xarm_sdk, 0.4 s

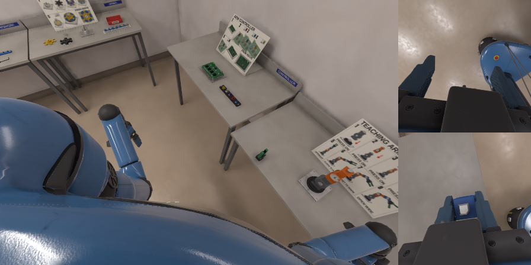R 216 -639 843, -36 -38 -85, -72 70 -1, 35. L 345 489 954, 0 0 -100, 0 -100 0, 94. Base. Camera 94 23 1681, 49 18 -85, 34 -94 0
right.set_servo_cartesian([216.1, -638.5, 842.9, -179.5, -31.9, -134.3])
right.set_gripper_position(317)
left.set_servo_cartesian([344.8, 488.7, 954.5, -180.0, 0.0, 0.0])
left.set_gripper_position(850)
base.move(0.0, 0.0, 0.0)

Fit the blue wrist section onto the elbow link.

right.set_servo_cartesian([229.6, -633.6, 854.3, -179.7, -32.0, -134.3])
right.set_gripper_position(1)
left.set_servo_cartesian([344.9, 489.0, 954.3, -180.0, 0.0, 0.0])
